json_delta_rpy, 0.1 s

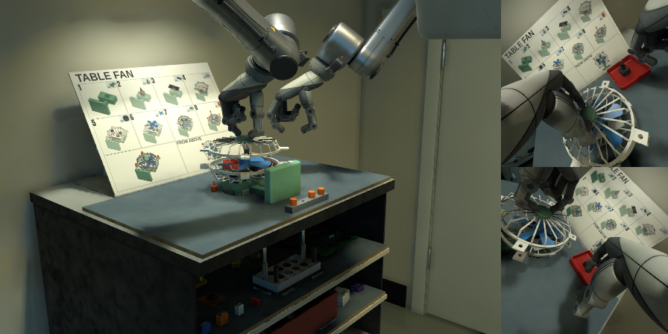R 647 -196 113, 0 1 -100, 79 61 1, 22, tips 15 24 122, 17 78 123, 7 47 80, -11 44 71. L 624 -27 129, 0 0 -100, -99 -13 0, 15, tips 16 -29 122, 18 -71 124, 7 -48 69, -11 -46 61. Camera -245 675 346, 75 -62 -25, -64 -77 -2

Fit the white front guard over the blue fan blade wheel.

{"left": {"position": {"x": 0.2, "y": 0.6, "z": -6.4}, "grip": 0.00}}
